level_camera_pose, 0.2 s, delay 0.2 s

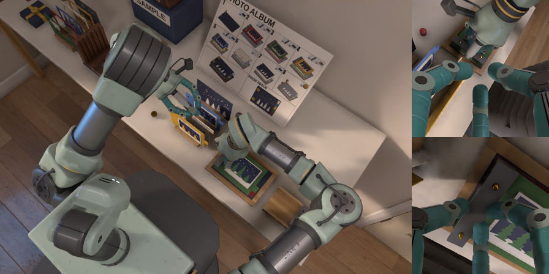R 92 953 381, -10 99 11, 77 15 -62, 19, tips 0 -22 147, 13 8 144, -13 8 145. L -17 767 442, 66 67 -34, 26 -63 -73, 19, tips 0 18 147, 15 -9 147, -15 -9 147. Base. Camera 1802, 2 91 42, 100 -2 0
R523738345490599511577515438019t500500500i500500500m500500500 L496692361566567466526437427019t500500500i500500500m500500500 B500500500

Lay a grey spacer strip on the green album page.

R523740345490599511577515438004t500514494i502492499m499491498 L496692361566567466526437427020
